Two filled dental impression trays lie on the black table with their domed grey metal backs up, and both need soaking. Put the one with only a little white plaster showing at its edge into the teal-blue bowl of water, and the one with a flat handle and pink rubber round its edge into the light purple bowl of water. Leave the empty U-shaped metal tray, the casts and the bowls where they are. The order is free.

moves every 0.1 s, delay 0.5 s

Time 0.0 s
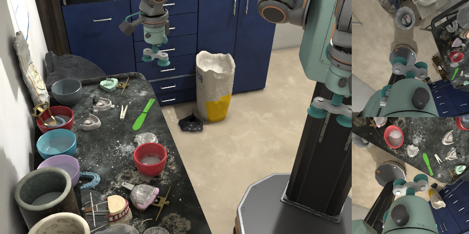C539 R482624459500600499413501549040e542521453 L561599369501600500413501550040e632529395

hold
R498508500
R494522499
R490535499
R487542498
R486543497
R486543496
R487543496
R487542496
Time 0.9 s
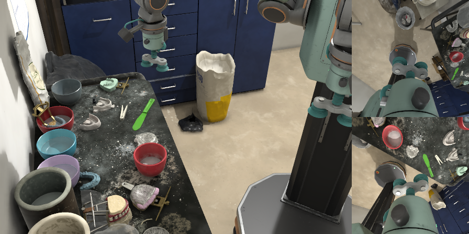C539 R479635458501600499413501549040e535525451 L561599369501600500413501550040e631529395

R487540496
R488538497
R492527499
R497512500
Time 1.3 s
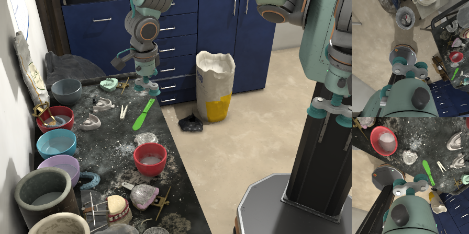C539 R473653457501600499413501549040e520537446 L561599369501600500413501550040e632529395

hold
hold
hold
hold
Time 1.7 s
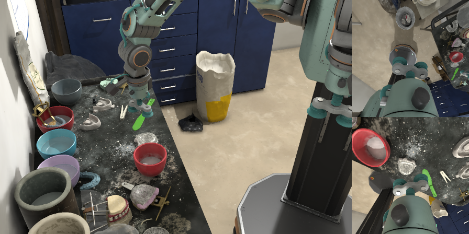C539 R469667456501600499413501549040e510549444 L561599369501600500413501550040e632529395

R500520499500500500460
R500539499
R500544499e484536490
R501537499
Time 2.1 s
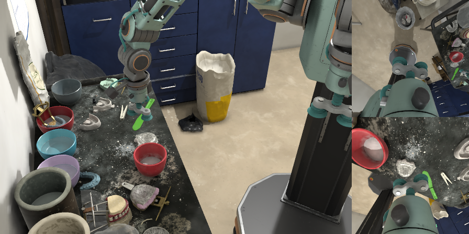C539 R469667456500600499413501549040e510549444 L561599369501600500413501550040e631529395

R501526500
R502516500
R501508500
hold
